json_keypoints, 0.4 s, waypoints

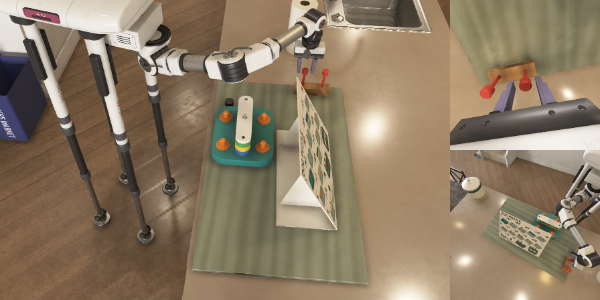R 781 209 125, 0 0 -100, -97 -24 0, 42. Base. Camera 907 -1192 1226, -20 62 -76, 95 32 1
{"arm": {"points": [781.3, 209.5, 244.8, 811.6, 217.0, 124.8, 751.3, 201.8, 124.7]}, "base": [0.0, 0.0, 0.000]}

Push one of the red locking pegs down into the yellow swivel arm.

{"arm": {"points": [781.2, 209.5, 244.9, 809.2, 216.4, 125.0, 753.6, 202.5, 124.9]}, "base": [0.0, -0.1, 0.000]}
